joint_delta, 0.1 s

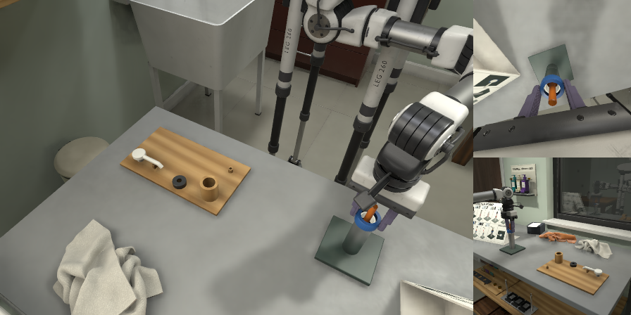R joints -90 95 83 103 83 95 166, 631 311 142, 0 0 -100, 1 -100 0, 44. Torso joints 609. Base. Camera 1050 299 678, -54 -39 -75, -59 80 1

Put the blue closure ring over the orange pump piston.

R500498503501503498500496 B500500500
